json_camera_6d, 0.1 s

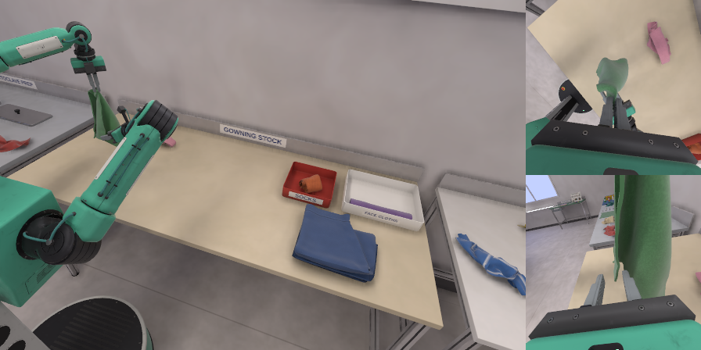R -687 -175 1226, -91 9 40, 28 -58 77, 33. L -691 -359 1149, -7 78 62, 86 -27 43, 4. Base. Camera 901, 7 -78 -62
{"right": {"position": [-0.687, -0.175, 1.226], "rotation": [-0.303, -0.810, -0.501, 0.276, -0.578, 0.768], "gripper": 0.033}, "left": {"position": [-0.691, -0.359, 1.149], "rotation": [-0.502, -0.564, 0.655, 0.862, -0.269, 0.429], "gripper": 0.004}, "base": [0.000, 0.000, 0.000]}

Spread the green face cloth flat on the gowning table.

{"right": {"position": [-0.708, -0.173, 1.236], "rotation": [-0.303, -0.811, -0.501, 0.276, -0.578, 0.768], "gripper": 0.030}, "left": {"position": [-0.690, -0.359, 1.149], "rotation": [-0.499, -0.566, 0.656, 0.864, -0.267, 0.426], "gripper": 0.000}, "base": [0.000, 0.000, 0.000]}
